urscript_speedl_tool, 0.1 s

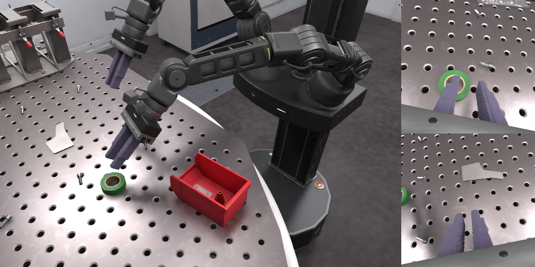R -255 506 810, -43 81 -40, -68 0 74, 14. L -217 582 575, -60 73 -34, -50 0 87, 29. Camera 1600, 0 65 76, 100 0 0

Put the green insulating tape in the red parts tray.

speedl(in_tool([0.000, 0.000, 0.000, 0.00, 0.00, 0.00]), a=5) # right
rq_move(223) # right
speedl(in_tool([-0.015, 0.003, 0.087, -0.02, 0.02, 0.04]), a=5) # left
rq_move(188) # left
